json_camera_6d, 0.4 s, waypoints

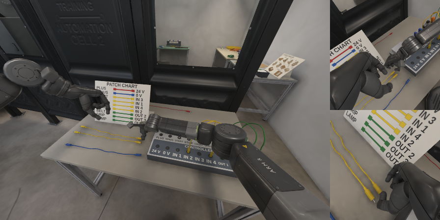R -146 160 689, -25 82 52, -30 -58 76, 14, tips 17 26 106, 17 68 108, 7 43 74, -10 41 66, -22 39 60. L -249 16 441, 28 86 42, -52 50 -69, 13, tips 15 -27 124, 15 -66 125, 7 -43 74, -10 -40 66, -21 -39 59. Base. Head 0 34. Camera 1383, 0 -79 -61
{"right": {"position": [-0.146, 0.160, 0.689], "rotation": [-0.921, -0.034, -0.388, -0.298, -0.577, 0.760], "gripper": 0.014, "thumb": [0.017, 0.026, 0.106], "index": [0.017, 0.068, 0.108], "middle": [0.007, 0.043, 0.074], "ring": [-0.010, 0.041, 0.066], "little": [-0.022, 0.039, 0.060]}, "left": {"position": [-0.249, 0.016, 0.441], "rotation": [0.804, 0.028, -0.594, -0.525, 0.504, -0.686], "gripper": 0.013, "thumb": [0.015, -0.027, 0.124], "index": [0.015, -0.066, 0.125], "middle": [0.007, -0.043, 0.074], "ring": [-0.010, -0.040, 0.066], "little": [-0.021, -0.039, 0.059]}, "base": [0.000, 0.000, 0.000], "head": [-0.001, 0.601]}

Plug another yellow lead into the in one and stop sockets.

{"right": {"position": [-0.145, 0.163, 0.692], "rotation": [-0.922, -0.034, -0.387, -0.296, -0.582, 0.757], "gripper": 0.013, "thumb": [0.017, 0.026, 0.106], "index": [0.017, 0.067, 0.108], "middle": [0.007, 0.043, 0.074], "ring": [-0.010, 0.041, 0.065], "little": [-0.021, 0.039, 0.060]}, "left": {"position": [-0.248, 0.016, 0.441], "rotation": [0.804, 0.028, -0.594, -0.525, 0.504, -0.686], "gripper": 0.012, "thumb": [0.015, -0.027, 0.124], "index": [0.015, -0.066, 0.125], "middle": [0.007, -0.043, 0.074], "ring": [-0.010, -0.041, 0.065], "little": [-0.021, -0.039, 0.059]}, "base": [0.000, 0.000, 0.000], "head": [-0.003, 0.601]}
